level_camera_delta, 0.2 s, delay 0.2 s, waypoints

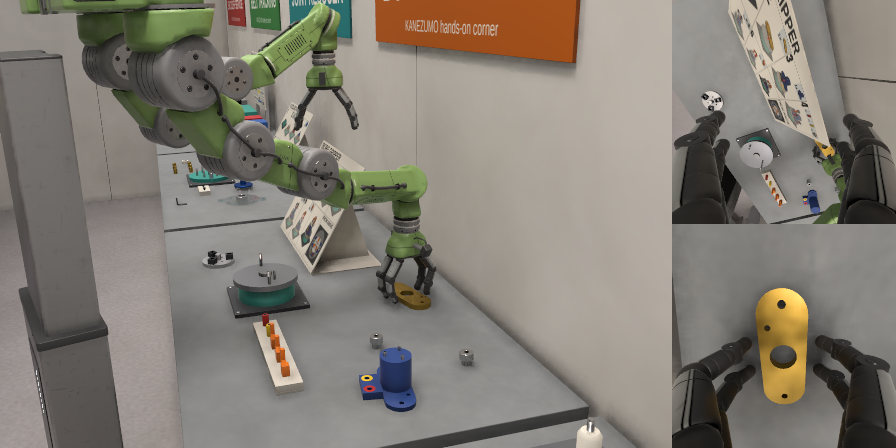R 142 627 1464, 0 100 0, -88 0 -48, 70, tips 18 -43 146, 18 43 147, -18 43 147, -18 -43 147. L -34 282 1762, 0 100 0, 99 0 -12, 126, tips 18 74 147, 18 -74 147, -18 -74 147, -18 74 147. Base. Camera 645, -1 30 95, 100 3 0

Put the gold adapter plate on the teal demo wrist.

R500504500501499500483t500510500i500489500m500489500r500511500 L500500499500501500500 B500500500
